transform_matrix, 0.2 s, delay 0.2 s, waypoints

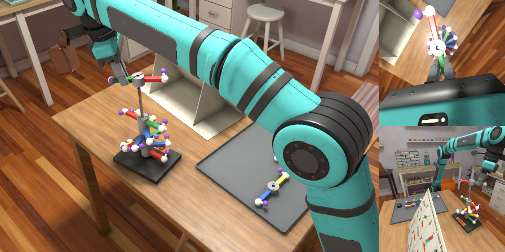R 803 234 1053, -12 -21 -97, -88 47 0, 11. Camera 107 462 1524, 64 -39 -66, -52 -86 0
matrix: -0.460 -0.880 -0.115 0.803 -0.855 0.474 -0.209 0.234 0.239 0.002 -0.971 1.053; gripper: 0.011

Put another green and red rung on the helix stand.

matrix: -0.458 -0.881 -0.118 0.804 -0.855 0.473 -0.213 0.234 0.244 0.003 -0.970 1.042; gripper: 0.000
